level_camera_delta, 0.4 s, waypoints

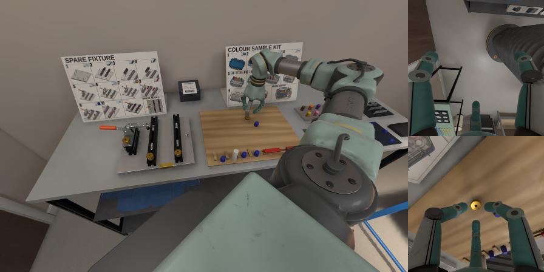R 223 491 591, 0 100 0, 52 0 -86, 37, tips 0 -27 146, 23 13 147, -23 14 146. L -437 228 -95, 0 100 0, 73 0 68, 142, tips 0 82 147, 71 -41 147, -71 -41 147. Base. Head -43 49. Camera 552, 0 75 66, 100 0 0

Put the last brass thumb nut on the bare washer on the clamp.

R499538499500500500499t500500500i500501500m500500500 L500500500500500500500 B500500500
